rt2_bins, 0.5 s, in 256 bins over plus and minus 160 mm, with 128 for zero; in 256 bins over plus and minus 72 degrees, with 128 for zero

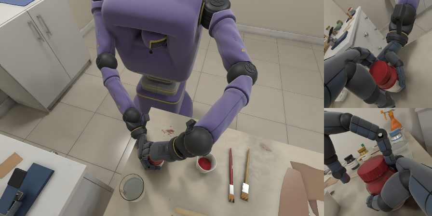R 667 205 35, 11 93 -34, 99 -11 0, 43, tips 16 13 105, 26 72 106, 7 72 106. L 667 205 88, 0 0 -100, -25 97 0, 77, tips 17 4 106, 26 -89 106, 7 -89 106. Camera 841 268 649, -54 -17 -83, -31 95 0

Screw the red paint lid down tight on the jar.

0 128 128 128 128 128 128 99 130 106 131 128 147 132 128 139 130 112 129 171 128 128 137 23 128 128 128 128 133 128 128 128 128
